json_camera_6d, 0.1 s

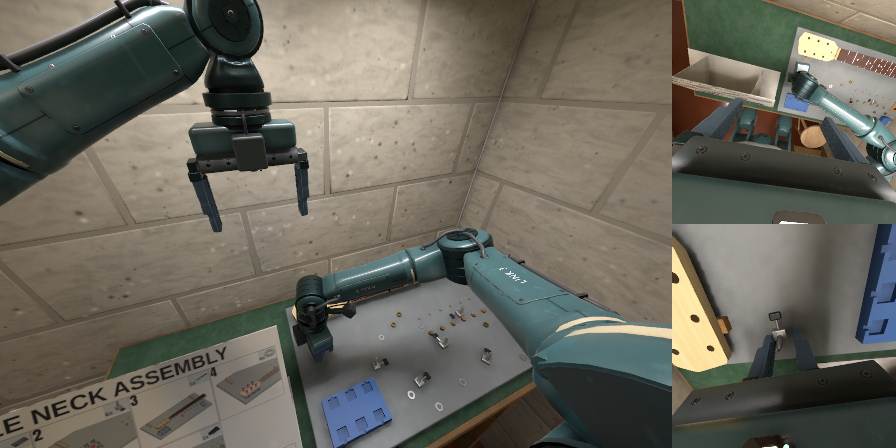R -52 318 563, -1 84 54, 46 48 -75, 27. L -107 -15 324, 0 85 53, 93 -20 32, 110. Base. Head -22 32. Camera 607, 0 -85 -53
{"right": {"position": [-0.052, 0.318, 0.563], "rotation": [0.889, -0.239, 0.391, 0.458, 0.480, -0.748], "gripper": 0.027}, "left": {"position": [-0.107, -0.015, 0.324], "rotation": [-0.374, -0.493, 0.786, 0.927, -0.199, 0.317], "gripper": 0.110}, "base": [0.000, 0.000, 0.000], "head": [-0.383, 0.560]}

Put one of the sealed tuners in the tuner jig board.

{"right": {"position": [-0.052, 0.318, 0.563], "rotation": [0.889, -0.239, 0.392, 0.459, 0.480, -0.748], "gripper": 0.010}, "left": {"position": [-0.107, -0.015, 0.324], "rotation": [-0.374, -0.492, 0.786, 0.927, -0.199, 0.317], "gripper": 0.110}, "base": [0.000, 0.000, 0.000], "head": [-0.383, 0.560]}
